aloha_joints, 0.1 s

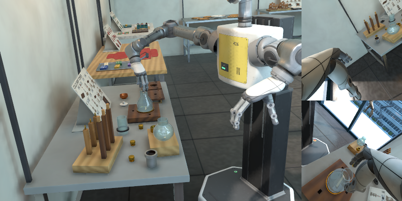R joints 13 95 -18 121 124 -61 -60, 442 -405 177, 0 0 -100, 12 99 0, 65, tips 12 10 134, 25 91 136, 7 92 136, -11 45 66. L joints -12 75 40 125 92 -84 3, 442 519 316, 0 0 -100, -92 39 0, 104, tips 9 10 133, 25 -112 135, 6 -113 135, -11 -113 131. Torso joints 656. Base. Camera 1052 1176 727, -36 -87 -35, -91 41 -7
[-0.207, 1.318, 0.695, 2.184, 1.612, -1.460, 0.053, 1.00, 0.009, 0.010, 0.133, 0.025, -0.112, 0.135, 0.006, -0.113, 0.135, -0.011, -0.113, 0.131, 0.235, 1.660, -0.321, 2.107, 2.160, -1.061, -1.049, 0.63, 0.012, 0.010, 0.134, 0.025, 0.091, 0.136, 0.007, 0.092, 0.136, -0.011, 0.045, 0.066, 0.656, 0.000, 0.000, 0.000]

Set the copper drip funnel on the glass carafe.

[-0.206, 1.318, 0.695, 2.184, 1.612, -1.460, 0.054, 1.00, 0.009, 0.010, 0.133, 0.025, -0.112, 0.135, 0.007, -0.113, 0.135, -0.011, -0.113, 0.131, 0.205, 1.702, -0.280, 2.036, 2.241, -1.109, -1.135, 0.71, 0.012, 0.007, 0.134, 0.026, 0.095, 0.136, 0.007, 0.095, 0.136, -0.011, 0.044, 0.070, 0.656, 0.000, 0.000, 0.000]
